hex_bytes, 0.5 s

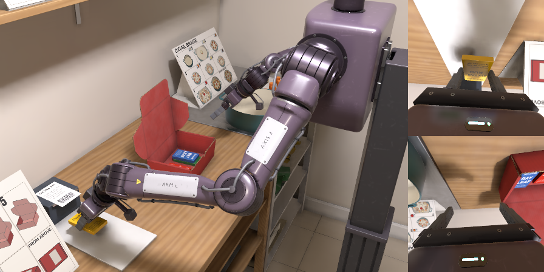R 72 738 1531, -61 74 27, -39 0 -92, 110. L -313 814 965, -47 84 27, -50 0 -87, 57. Base. Camera 885, 1 49 87, 100 -2 0

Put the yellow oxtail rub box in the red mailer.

8027F880180080080000084C2BB64678480475A910800800800
